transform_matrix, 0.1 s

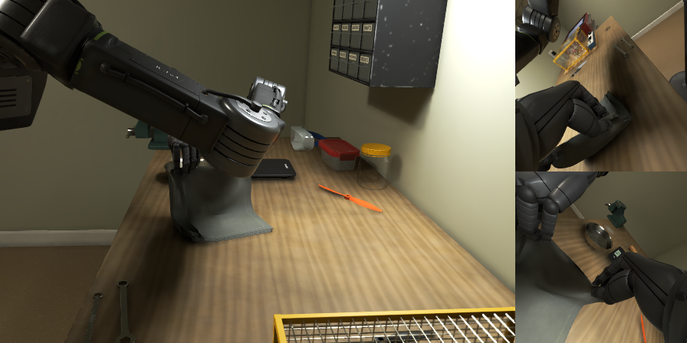R 544 -163 117, 0 2 -100, 46 89 2, 0, tips 13 30 105, 19 42 105, 3 42 105, -11 38 102, -24 40 92. L 417 -93 117, -1 -1 -100, 47 88 -2, 0, tips 12 -24 104, 17 -37 103, 3 -37 105, -11 -39 102, -23 -40 92. Camera -202 -826 426, 74 60 -31, 64 -77 3
right matrix: -0.886 0.463 0.000 0.544 0.463 0.886 0.017 -0.163 0.008 0.015 -1.000 0.117; gripper: 0.000; thumb: 0.013 0.030 0.105; index: 0.019 0.042 0.105; middle: 0.003 0.042 0.105; ring: -0.011 0.038 0.102; little: -0.024 0.040 0.092
left matrix: -0.885 0.465 -0.010 0.417 0.465 0.885 -0.015 -0.093 0.002 -0.018 -1.000 0.117; gripper: 0.000; thumb: 0.012 -0.024 0.104; index: 0.017 -0.037 0.103; middle: 0.003 -0.037 0.105; ring: -0.011 -0.039 0.102; little: -0.023 -0.040 0.092

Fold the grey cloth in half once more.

right matrix: -0.886 0.464 0.007 0.559 0.464 0.886 0.016 -0.130 0.001 0.018 -1.000 0.076; thumb: 0.014 0.040 0.101; index: 0.017 0.035 0.103; middle: 0.003 0.039 0.104; ring: -0.011 0.039 0.102; little: -0.023 0.040 0.092
left matrix: -0.885 0.465 -0.009 0.432 0.465 0.885 -0.012 -0.063 0.002 -0.015 -1.000 0.076; thumb: 0.013 -0.032 0.102; index: 0.017 -0.034 0.102; middle: 0.004 -0.036 0.104
